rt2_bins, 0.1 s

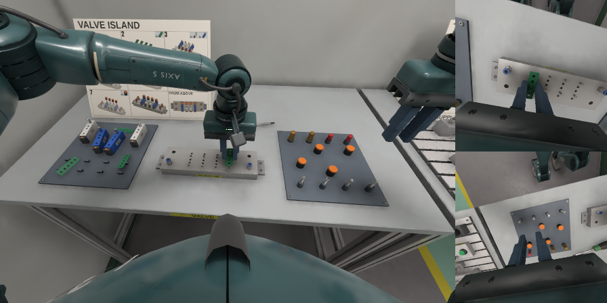R 363 -306 191, 0 0 -100, 7 100 0, 20. L 438 -6 51, 0 0 -100, 8 100 0, 17. Base. Head 0 48. Camera 108 0 428, 67 0 -74, 0 -100 0

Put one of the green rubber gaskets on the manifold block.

0 128 128 128 128 128 128 209 128 127 126 133 128 130 227 128 128 128 128 128
